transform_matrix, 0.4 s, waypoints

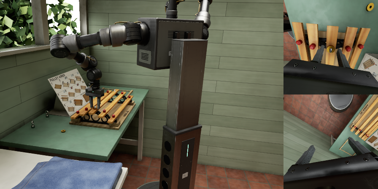R 429 -317 562, 0 0 -100, 0 100 0, 110. L 315 368 116, 0 0 -100, 81 59 0, 41. Base. Camera -1010 917 642, 79 -54 -30, -56 -83 3
right matrix: -1.000 0.000 0.000 0.429 0.000 1.000 0.000 -0.317 0.000 0.000 -1.000 0.562; gripper: 0.110
left matrix: -0.585 0.811 0.002 0.315 0.811 0.585 -0.001 0.368 -0.002 0.001 -1.000 0.116; gripper: 0.041
base: 0.000 0.000 0.000

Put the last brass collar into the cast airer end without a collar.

right matrix: -1.000 0.000 0.001 0.429 0.000 1.000 0.001 -0.317 -0.001 0.001 -1.000 0.562
left matrix: -0.578 0.816 -0.004 0.314 0.816 0.578 0.002 0.411 0.004 -0.002 -1.000 0.140
